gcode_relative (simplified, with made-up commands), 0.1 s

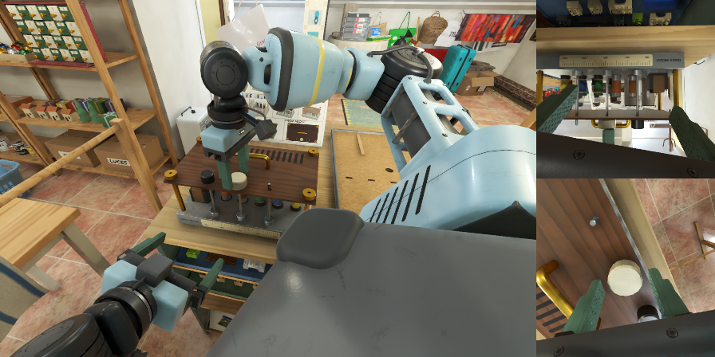R 433 -334 1018, 0 0 -100, -16 99 1, 54. L 412 -169 954, 33 -83 -45, 94 26 20, 110. Base. Head -55 40. Camera 164 -70 1318, 44 -63 -64, -82 -57 0

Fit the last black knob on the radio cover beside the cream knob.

T1 G91 G1 X-3.7 Y-2.6 Z6.2
